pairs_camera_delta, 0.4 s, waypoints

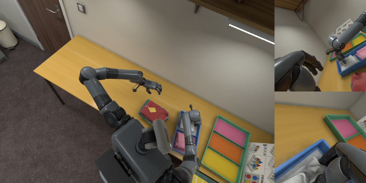R 482 267 1371, -28 44 85, 96 18 22, 11, tips 16 33 123, 25 61 125, 6 61 125, -14 60 121. L 139 9 1237, 36 53 76, -92 6 39, 59, tips 17 -9 123, 27 -84 125, 6 -85 124, -16 -85 121. Base. Camera 2115, 11 -50 -86

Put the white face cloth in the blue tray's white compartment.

R: position x=+5 y=+2 z=-3 rotation rx=-3.9 ry=+11.8 rz=+1.0 grip=+14 thumb thumb_x=+2 thumb_y=-9 thumb_z=+0 index index_x=+0 index_y=+6 index_z=+0 middle middle_x=+0 middle_y=+5 middle_z=+0 ring ring_x=+0 ring_y=+6 ring_z=+0 | L: position x=+1 y=+0 z=+0 grip=+1 thumb thumb_x=+0 thumb_y=+0 thumb_z=+0 index index_x=+0 index_y=+0 index_z=+0 middle middle_x=+0 middle_y=+1 middle_z=+0 ring ring_x=+0 ring_y=+0 ring_z=+0 | base forward=+0 left=+0 turn_left=+0.0
